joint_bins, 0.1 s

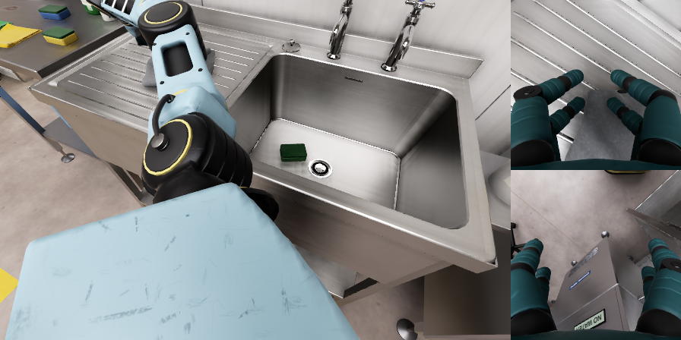R joints 144 54 -126 109 -59 91 136, 418 -242 1033, 0 0 -100, 0 100 0, 112, tips 19 -66 131, 19 66 131, -19 66 131, -19 -66 131. L joints 119 79 70 38 122 67 -139, 50 928 959, 37 62 -70, 93 -28 24, 28, tips 19 24 130, 19 -21 130, -19 -21 130, -19 22 129. Torso joints 607. Camera 77 71 1298, 20 56 -80, 94 -34 0

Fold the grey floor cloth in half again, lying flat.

128 128 128 128 128 128 128 255 128 128 128 128 128 128 128 128 128 128 128 128 128 128 128 128 128 128 128 81 128 128 128 128 128 128 128 128 128 128 128 128 128
